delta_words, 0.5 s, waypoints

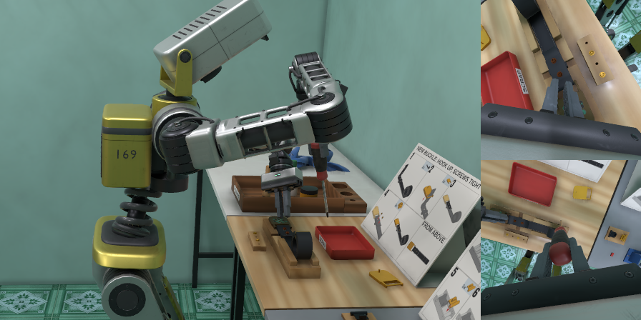R 215 414 1656, 22 97 6, 63 -9 -77, 28. L 162 653 1871, 8 81 -58, -83 37 41, 11. Base. Camera 1528, 2 26 97, 100 -6 0

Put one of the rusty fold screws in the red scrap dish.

R right 42 down 10 near 116 tipaway 5 cw 19 tipright 6 close 10 L right 4 up 3 near 25 tipaway 16 cw 36 tipright 17 B500500500
